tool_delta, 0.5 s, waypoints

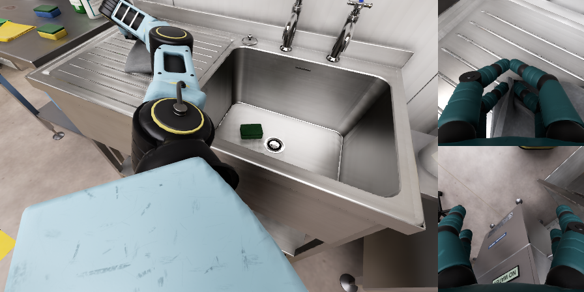R 427 268 -177, 0 100 0, -34 0 94, 112, tips 19 -66 131, 19 66 131, -19 66 131, -19 -66 131. L -320 359 828, -8 63 77, 99 -1 11, 0, tips 19 4 132, 19 -8 133, -19 -10 133, -19 10 133. Camera 1301, 0 80 59, 100 0 0

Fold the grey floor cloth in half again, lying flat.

R500500500500500500500t500500500i500500500m500500500r500500500 L497485495507500489500t500485492i500523487m500525487r500473486
